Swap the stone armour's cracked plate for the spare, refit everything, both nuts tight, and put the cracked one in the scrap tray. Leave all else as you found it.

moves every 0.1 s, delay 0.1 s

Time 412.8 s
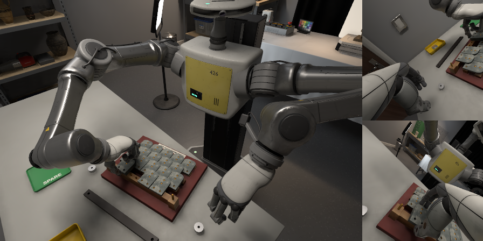C540 R448629358504600505552493585052t513516634i525585635m507585635r489544564e425565412 L522614313500600501578499562035t514475634i525424635m507423635r489457571e629554347

R500498502t500507499r500501498
R500497502t500507499r500501498
R500496502t500508499
R500496501t500508499
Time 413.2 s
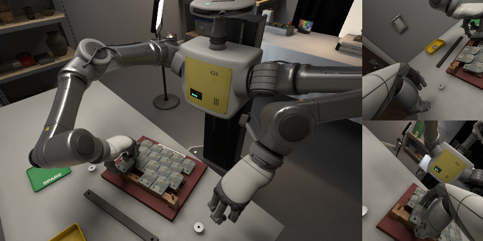C540 R448628358504600505552493585052t513516634i525585635m507585635r489546562e425564412 L522614313500600501578499562035t514475634i525424635m507423635r489457571e629554347

R500495501t500507499
R500495501t500507499
R500495502t500507499
R500497502t500507500i500497500
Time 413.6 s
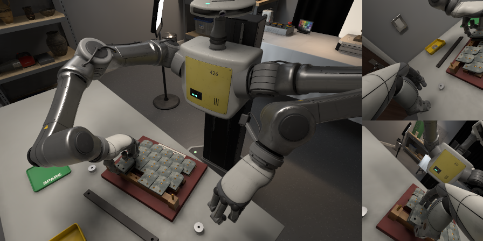C540 R448627358504600505552494585052t513516634i525585635m507585635r489546561e425564412 L522614313500600501578499562035t514475634i525424635m507423635r489457571e629554347

Rt499507500
Rt499507499
Rt499508499
Rt499508499
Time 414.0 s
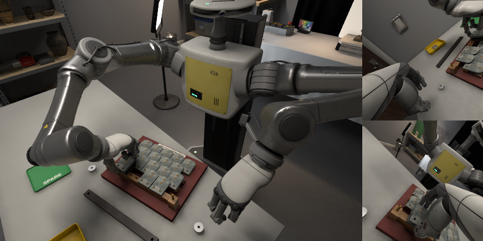C540 R448627358504600505552493585052t513516634i526585636m507585635r489546561e425563412 L522614313500600501578499562035t514475634i525424635m507423635r489457571e629554347

Rt499507499
Rt499507499
Rt499507499
Rt499507499
R503499500t499507499
R509499496500501499500t499507499
R515499493t499507499
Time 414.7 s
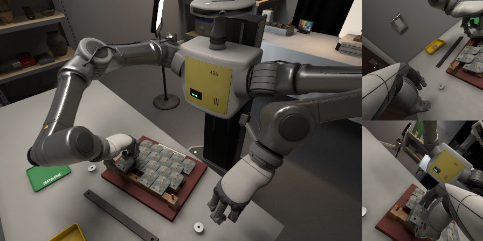C540 R450627357504600505552493585052t513516634i526585636m507585635r489546561e426564411 L522614313500600501578499562035t514475634i525424635m507423635r489457571e629554347

R517499492501501499500t499507499
R517500493t499507499e516506487
R515501493501500499500t499507500e515507488
R511502495t499507500e512508490
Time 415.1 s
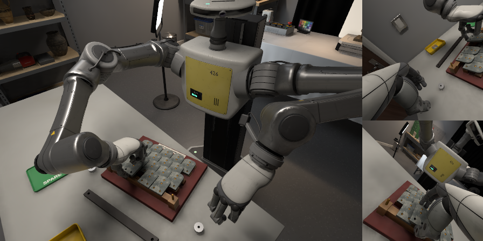C540 R457627354505600507553491584052t513516634i526585636m507585635r489546561e431566407 L522614313500600501578499562035t514475634i525424635m507423635r489457571e629554347

R505504498t499507499
R501504501t499507499
Rt499507499
Rt499507499
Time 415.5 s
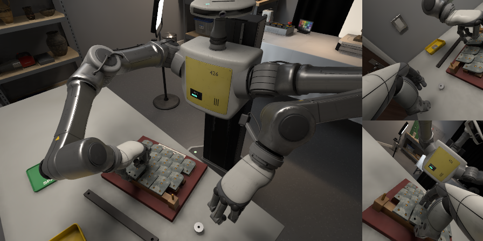C540 R458628353506600507553491584052t513516634i526585636m507585635r489546561e432567406 L522614313500600501578499562035t514475634i525424635m507423635r489457571e629554347

Rt499507499
Rt499507499
Rt499507499
Rt499507499
Rt499507500
Rt498507500
Rt498507500
